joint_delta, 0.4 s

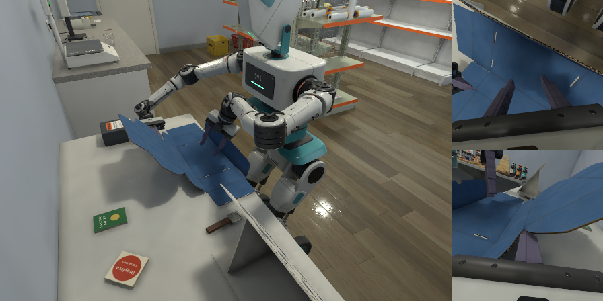R joints 69 43 -96 48 -10 82 -123, 529 -180 827, -6 97 -24, 99 10 14, 0. L joints 92 24 -99 129 63 -69 143, 364 -26 846, 30 -32 -90, -46 77 -43, 64. Torso joints 287. Base. Camera 748 871 1522, -38 -72 -58, -88 47 -1

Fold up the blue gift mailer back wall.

R495496503492498502496500 L448606527508534588500500 T504
